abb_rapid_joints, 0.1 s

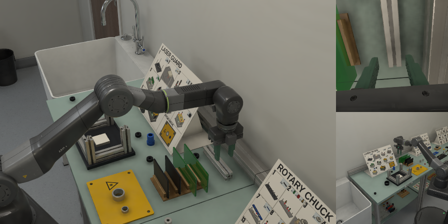R joints 24 68 25 0 86 -92, 708 -363 967, 0 0 -100, 92 -38 0, 44. Torso joints 477. Base. Camera -224 -1004 1923, 59 58 -57, 69 -72 -1
MoveAbsJ [24.2,68.1,25.3,0.0,86.4,-91.7], vmax, fine, tool0;
g_MoveTo 43.8;
Set_torso [476.8];
Set_base [0.0,0.0,0.0];

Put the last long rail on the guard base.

MoveAbsJ [23.8,69.2,26.2,0.0,84.5,-91.4], vmax, fine, tool0;
g_MoveTo 46.8;
